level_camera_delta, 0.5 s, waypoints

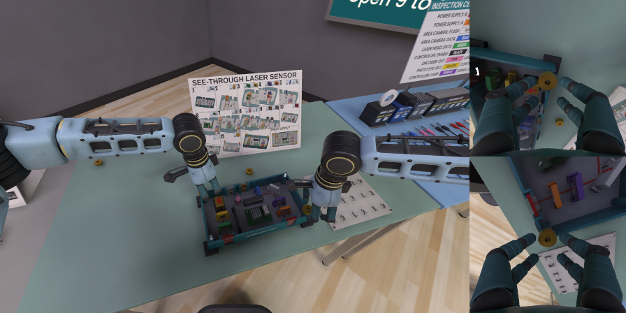R 222 475 244, 8 100 -1, 7 0 100, 34, tips 18 -25 131, 19 25 131, -19 23 130, -19 -22 130. L -82 474 311, 8 100 4, -45 0 89, 33, tips 19 25 131, 19 -25 131, -19 -23 131, -19 23 131. Base. Head 0 47. Camera 550, 0 73 68, 100 0 0

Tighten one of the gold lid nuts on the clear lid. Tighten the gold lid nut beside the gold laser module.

R488500518501349500499t500500500i500499499m500501501r500499501 L480500509500348500501t500500500i500500500m500498500r500501500 B500500500 E500500
